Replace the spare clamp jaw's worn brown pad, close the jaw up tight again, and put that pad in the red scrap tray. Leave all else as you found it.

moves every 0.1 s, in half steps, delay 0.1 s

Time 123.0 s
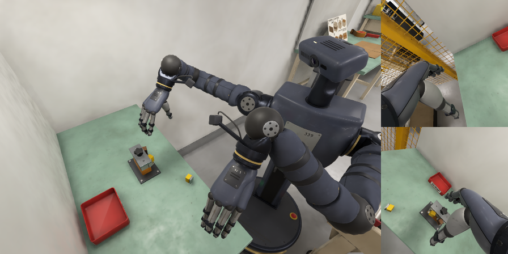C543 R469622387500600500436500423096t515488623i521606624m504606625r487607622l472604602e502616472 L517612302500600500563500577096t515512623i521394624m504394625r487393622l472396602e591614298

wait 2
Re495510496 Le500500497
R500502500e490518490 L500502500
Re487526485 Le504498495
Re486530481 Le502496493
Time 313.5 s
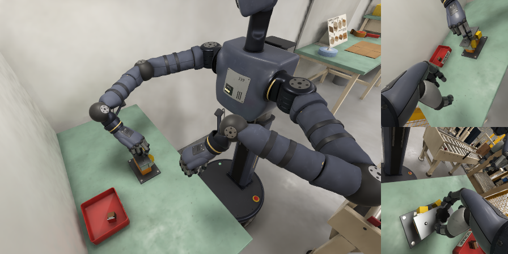C543 R444654381500600500595500468045t515517624i524577625m507576625r490540566l479539559e445601458 L501633343500600499600500505022t515479624i516427625m507457574r490460566l478461559e596597306

Rt500504500i500495500m500495500
Rt500504500i500495500m500495500
Rt500504500i500495500m500495500
Rt500504500i500495500m500495500
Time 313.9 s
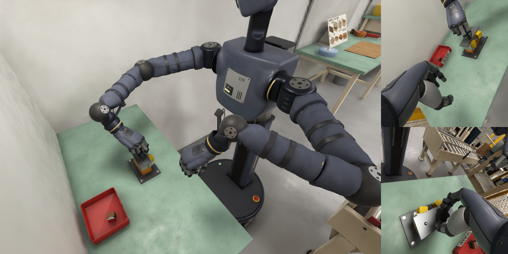C543 R444654381500600500595500468034t515521624i524570625m507570625r490540566l479539559e445601458 L501633342500600499600500505022t515479624i516427625m507457574r490460566l478461559e596597306

Rt500504500i500495500m500500499
Rt500504500i499500500
Ri499497499m500497499
Rt500510497i499494498m500492498r500500497l500501498
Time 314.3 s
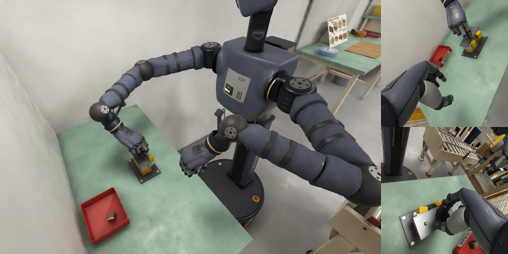C543 R444654381500600500595500468029t515525625i524568626m506569625r490540566l479539559e445601458 L501633342500600499600500505022t515479624i516427625m507457574r490460566l478461559e596597306

Rt501513497i499491498m499490498l501500497
Rr500500497l501500497
Rt501513497i499492498r500500497l501500498
Ri499492498r500500497l500500498
Rt500514496i498491498r500500497l500500498
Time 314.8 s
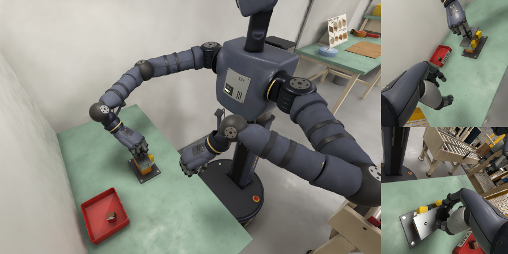C543 R444654381500600500595500468025t516526624i524566625m506566625r490540563l479539556e445601458 L501633342500600499600500505022t515479624i516427625m507457574r490460566l478461559e596597306

R500500500500504500500r500500497l500500498
R500500500500526500500t500515496m501493498l500501498
R500498500500550500500t501515496r500501497l500501498
R500500500500564500500t501516495i498490497m500492497l500501498
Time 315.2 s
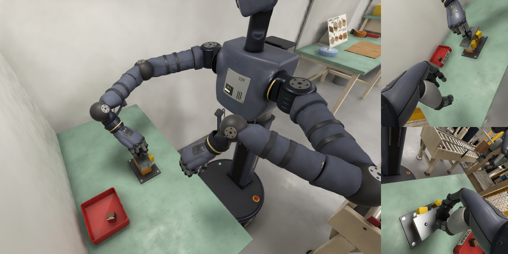C543 R444654381500600500592500461024t515526624i524566626m506566625r490540559l479540554e445601461 L501633342500600499600500505022t515479624i516427625m507457574r490460566l478461559e596597306

R500500500500568500500t502518495e490490567
R500500500500568500500i498489497m500491497r499501499l500501499 L502500499
R502498499500568500500
R500498500500568500500t502518495r500501499l500501499 L500500500
